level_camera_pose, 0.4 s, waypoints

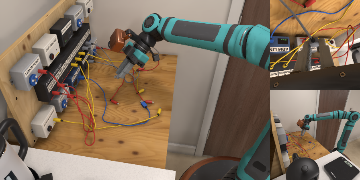R -62 596 806, -62 72 -33, 46 -1 -89, 16. Camera 738, -1 65 76, 100 1 0
R485649451438572467546499411016

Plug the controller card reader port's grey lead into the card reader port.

R474633465431572494508499400000
